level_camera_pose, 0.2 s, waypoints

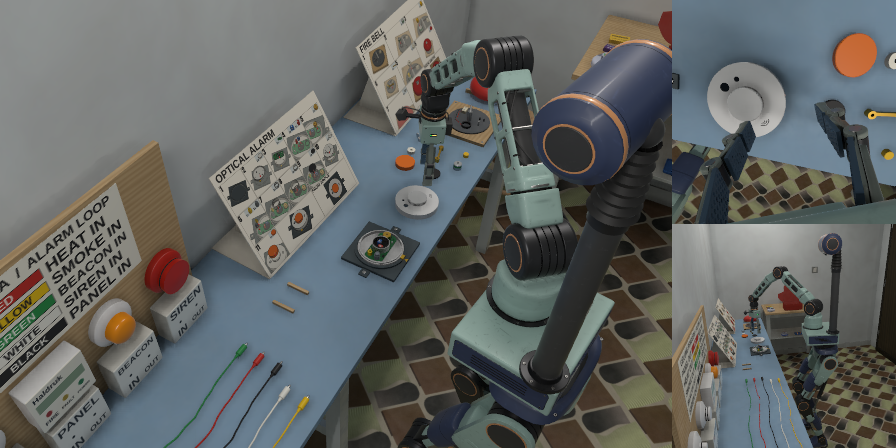R 242 1163 1347, 0 100 0, 3 0 100, 80. Base. Camera 2046, 0 71 70, 100 1 0
R561791587500600500503500600080 B500500500

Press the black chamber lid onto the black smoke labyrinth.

R564794594500600500531500595080
